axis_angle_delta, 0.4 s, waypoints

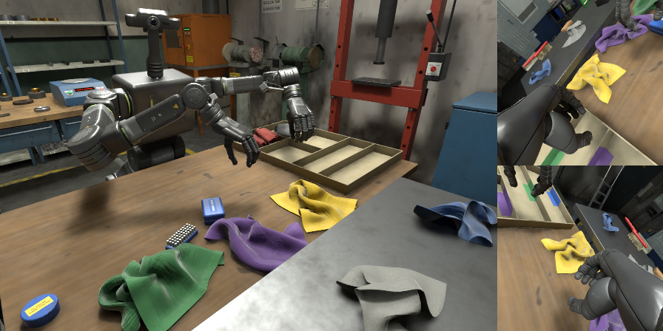R 602 -55 931, 7 5 -100, 82 57 9, 30, tips 15 24 124, 21 70 125, 4 69 125, -13 70 122, -28 73 110. L 602 206 934, 8 -5 -100, -86 50 -9, 30, tips 15 -24 125, 21 -69 125, 4 -70 126, -13 -70 122, -28 -72 109. Base. Camera 1161 -597 1272, -64 65 -42, 72 70 -2

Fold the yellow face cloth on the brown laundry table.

right position: 0.0 0.0 0.0; gripper: 3.0; thumb: 0.0 0.1 0.0; index: 0.0 0.1 0.0; middle: 0.0 0.0 0.0; ring: 0.0 0.0 0.0; little: 0.0 0.0 0.0
left position: 3.4 -4.3 -2.8; rotation: 0.28 0.33 -0.90 3.6; gripper: 3.2; thumb: 0.0 0.3 0.0; index: 0.0 -0.2 0.0; middle: 0.0 -0.2 0.0; ring: 0.0 -0.1 0.0; little: 0.0 -0.2 0.0
base: 0.0 0.0 0.0
